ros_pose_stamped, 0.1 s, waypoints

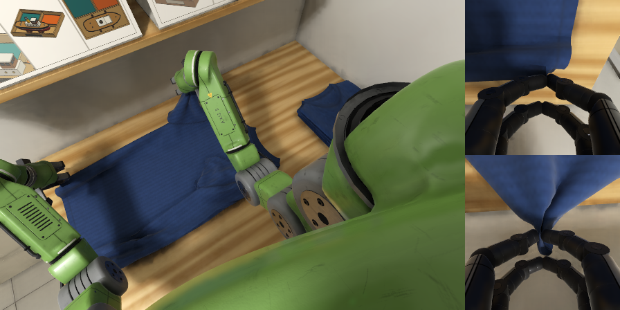R 657 -186 950, 67 0 -74, 0 100 0, 0, tips 18 -10 144, 18 6 143, -18 5 142, -18 -5 142. L 585 299 872, 44 0 -90, 0 100 0, 0, tips 18 9 145, 18 -2 142, -18 -5 143, -18 5 142. Base. Camera 89 -32 1509, 40 -24 -89, -51 -86 0
right_pose: {position: {x: 0.6567, y: -0.1859, z: 0.9504}, orientation: {x: 0.003, y: 0.934, z: 0.001, w: 0.358}}
right_gripper: {position: 0.0001}
right_thumb: {thumb_x: 0.0179, thumb_y: -0.0099, thumb_z: 0.1442}
right_index: {index_x: 0.0184, index_y: 0.0062, index_z: 0.1432}
right_middle: {middle_x: -0.0184, middle_y: 0.0049, middle_z: 0.1423}
right_ring: {ring_x: -0.0184, ring_y: -0.0047, ring_z: 0.1423}
left_pose: {position: {x: 0.5850, y: 0.2993, z: 0.8723}, orientation: {x: 0.000, y: 0.975, z: 0.000, w: 0.223}}
left_gripper: {position: 0.0000}
left_thumb: {thumb_x: 0.0180, thumb_y: 0.0092, thumb_z: 0.1452}
left_index: {index_x: 0.0184, index_y: -0.0024, index_z: 0.1416}
left_middle: {middle_x: -0.0184, middle_y: -0.0049, middle_z: 0.1427}
left_ring: {ring_x: -0.0184, ring_y: 0.0046, ring_z: 0.1425}
base: {forward: 0.0000, left: 0.0000, turn_left: 0.000}

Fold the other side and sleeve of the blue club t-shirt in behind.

right_pose: {position: {x: 0.6499, y: -0.1859, z: 0.9520}, orientation: {x: -0.001, y: 0.937, z: 0.002, w: 0.350}}
right_gripper: {position: 0.0000}
right_thumb: {thumb_x: 0.0180, thumb_y: 0.0132, thumb_z: 0.1310}
right_index: {index_x: 0.0184, index_y: -0.0254, index_z: 0.1223}
right_middle: {middle_x: -0.0184, middle_y: -0.0241, middle_z: 0.1232}
right_ring: {ring_x: -0.0184, ring_y: 0.0242, ring_z: 0.1232}
left_pose: {position: {x: 0.5823, y: 0.2996, z: 0.8733}, orientation: {x: 0.000, y: 0.976, z: -0.002, w: 0.220}}
left_thumb: {thumb_x: 0.0183, thumb_y: -0.0157, thumb_z: 0.1299}
left_index: {index_x: 0.0184, index_y: 0.0243, index_z: 0.1232}
left_middle: {middle_x: -0.0184, middle_y: 0.0251, middle_z: 0.1227}
left_ring: {ring_x: -0.0184, ring_y: -0.0252, ring_z: 0.1225}
base: {forward: 0.0006, left: -0.0002, turn_left: 0.000}
